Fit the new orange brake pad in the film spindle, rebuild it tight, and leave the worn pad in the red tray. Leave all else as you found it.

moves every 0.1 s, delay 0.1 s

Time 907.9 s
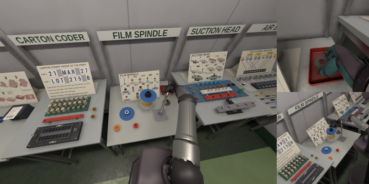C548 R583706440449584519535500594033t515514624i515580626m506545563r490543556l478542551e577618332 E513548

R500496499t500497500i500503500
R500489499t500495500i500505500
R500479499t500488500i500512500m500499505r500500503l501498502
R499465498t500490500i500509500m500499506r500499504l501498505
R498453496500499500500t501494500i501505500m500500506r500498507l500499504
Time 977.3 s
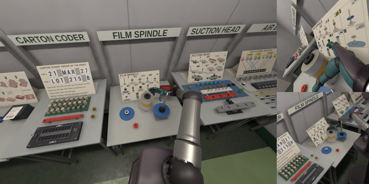C548 R539674390418520447446500584096t515465607i521628608m504629609r488630605l470624584e580609330 E513548

hold
hold
hold
R492499494
R483499488
R474499483
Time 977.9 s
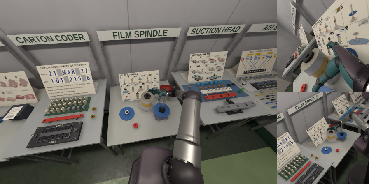C548 R536676388418521447446500584096t515465607i521629608m504629609r488630605l470624584e579609330 E513548

R471499481
R474499482
R479498485
R488499490
hold
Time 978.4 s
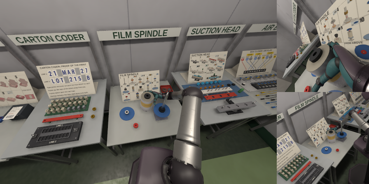C548 R525675381418521447446500584096t515465607i521629608m504629609r488630605l470624584e576601330 E513548

R499499498
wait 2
Rt500503503i500495504m500494505r500494505l501496505
Rt500511509i500489509m500488509r500488510l502491510
Rt500512509i500489509m500488509r500488510
Rt500510507i500499501m500488509r500487509l501489510
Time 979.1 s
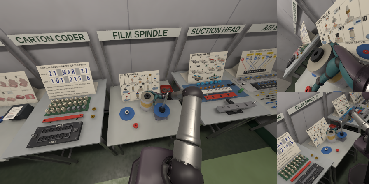C548 R525675381418521447446500584096t515471613i521623613m504622616r488622612l471619591e576600329 E513548

Rt501503503i500502498m500494505r500489506l501491507
Rt500499499i499497501m500500498r500497501l500498502
Rt500498497m500501497r500499500
R500500498t500503500i500492505m500498499r500496501l500499500
Rt500505502i500493504m500496502r500497501l500500499
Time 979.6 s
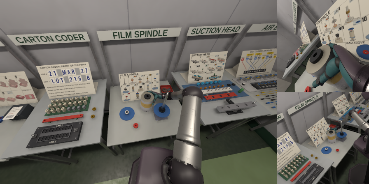C548 R525675381418521447446500584096t515475615i521619615m504618618r488617616l472612597e576600329 E513548

Rt500506503i500492504m500494503l501500500
Rt500507503i500492504m500494503l500499501
Rt500507503i500492504l500498502
Rt501507503i500492504m500494502r500499501l500499500
Rt501508503i499491504m499494502r500499501l500499501
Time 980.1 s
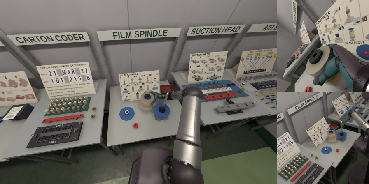C548 R525675381418521447446500584096t514483619i521614619m505613621r488614617l472610598e576600329 E513548

R500499499500500500500t501509503i499490505m499493503r500498501
Rt501511504i499489505m499492503r500497501
Rt502513503i500488504l500496503
Rt502514504i500487504l500495503
Rt502516504
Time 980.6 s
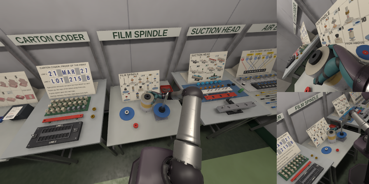C548 R525675381418521447446500584096t514483620i521613620m504611623r488612619l472608600e576600329 E513548

Rt502516504m500492501r500498501
Rt502518504i499487504l500501499
hold
Rt501519504i499485505m500491502r500496501
hold
Rt501521504i500483505m500490502r500495502
hold
Rt501523504i499482505m500489501
Rt501524504r500494502
Rt501525505i499481506
Rt501526505m500488502r500493502
Rt501528504i499480506
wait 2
R499498498
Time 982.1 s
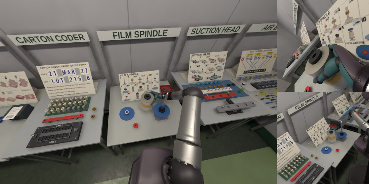C548 R525675381418521447446499584096t515485621i521613620m504612623r488611619l472606601e576601330 E513548

R499496498
R499494499
R499492499t501526504i500479506m500487502r500492503
R499489499
R500487499
R501485500t505525504r502489503
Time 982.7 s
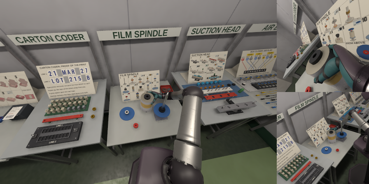C548 R525674380418520447446500584096t512486621i519614620m503613622r486612619l472606601e576599329 E513548

R501486499
R501489499t507525504l499499501
R502490499
hold
hold
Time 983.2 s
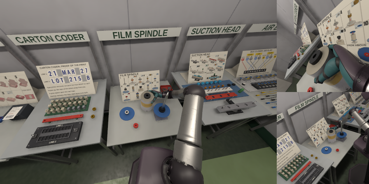C548 R525670381418521447446500584096t512486621i519613620m502613623r486612619l472606601e576596328 E513548

Rt506525504l499498501
R500497499
hold
R500496499
R501494499
R501492499
R501491499t506524504m502488502r502489503
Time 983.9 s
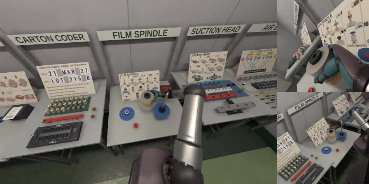C548 R525670381418521447446500584096t513486621i519613620m502613623r486612619l471605601e576595328 E513548

R501490499
R501488499
R501486499
R501483499
R501480499
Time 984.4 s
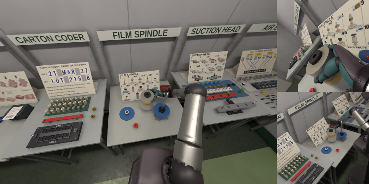C548 R525666381418521447446500584096t513485621i519613620m502613623r486612619l471605601e576593327 E513548

R501476499t506523504m502488501r502488504l499498501
R501471499
R500464500
R499454501500501501500e494473489
R498445501500502501500t504523504i501480506r503487504e492467485
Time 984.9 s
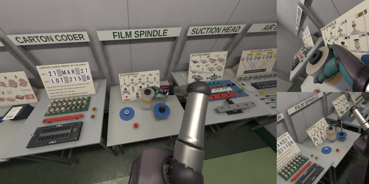C548 R524654381418521447446500584096t514485621i519613620m503612622r486611620l470604602e575583323 E513548

R497439501500502501500e491465482
R496436501500503501500
R497434501499503501500m502489502r503486504l501498501
R499433500499503502500
R503433498499503502500
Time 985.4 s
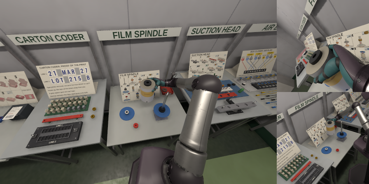C548 R523628382415519450449500586096t514485621i519613620m503612623r486611620l470604602e572566313 E513548

R507434495500503502500
R513436491t503522504m502489501r503485504
R519440487499502501500e497476474
R526446483499502502500e498478475
R532452479
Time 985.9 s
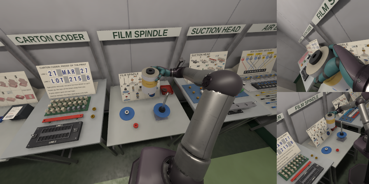C548 R526603380413518453453500588096t513485621i519613620m503612623r486611620l471604602e571556302 E513548

R539459475499502502500
R545465471499502502500
R548473469499503502500
R547481469500504501500l500497502
R542489472500504501500
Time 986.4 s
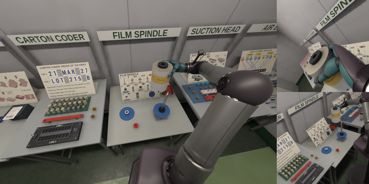C548 R543586369411515457456500590096t513485621i519613620m503612622r486611620l471604602e572548290 E513548

R536497476500503501500
R526503483499502501500
R515508490
R506507495500500501500
hold
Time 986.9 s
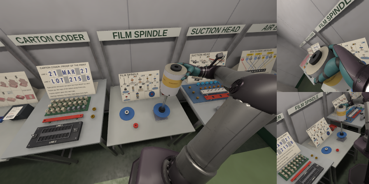C548 R557586360409514461461500592096t513485621i519612620m503612622r486610620l470604602e575547285 E513548

hold
hold
R500504498501500500500t504522504i501482505m501490501r503485504
R500510498502500500500
R500517498
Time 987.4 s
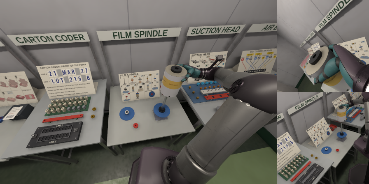C548 R558588360409513461460500592096t513485621i519612620m503612622r486610620l470604602e576547286 E513548

R500520499
R500528499m500490501r504484504l501497502
R500536499
R500544499
R500550498l501494503e511519521
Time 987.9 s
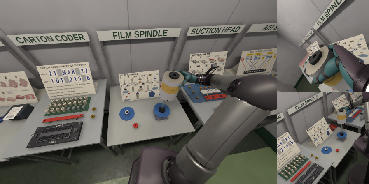C548 R558600360409514461461498592096t513485621i519612620m503612622r486610621l470604603e579550289 E513548

R499552498t504524503i501481505m501489503r501489502l501501499
R499554499t501534500i500478502m501480502r499502499l501503498
R500547499t499494500i501500500m501492502r498501498l501496502
R500535498r499500498l501491505
R500490499500500500500t499480499r499499499l498493504
